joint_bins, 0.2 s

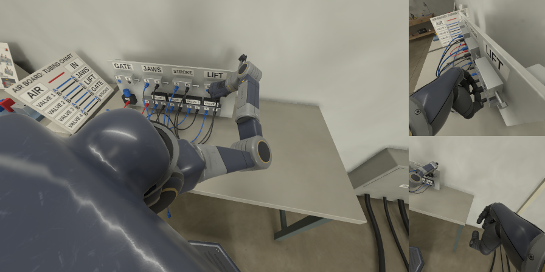R joints 85 85 -43 61 119 -109 -33, 381 -475 1271, 1 45 -90, 82 51 26, 10, tips 17 29 106, 18 64 108, 6 44 74, -10 40 66, -21 39 59. L joints -5 64 54 60 -85 -80 96, 557 518 1036, 32 27 -91, 64 -77 0, 2, tips 18 -35 106, 18 -57 107, 6 -45 63, -10 -44 55, -22 -42 50. Torso joints 658. Base. Head 50 50. Camera 82 57 1515, 41 49 -77, 77 -64 0

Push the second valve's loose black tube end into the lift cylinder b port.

128 128 128 128 128 128 128 25 128 128 128 128 128 128 128 128 128 128 128 128 128 128 128 132 131 127 120 127 129 131 0 128 128 128 128 128 128 128 128 128 128 128 128 128 128 128 128 128 128 128 128 128
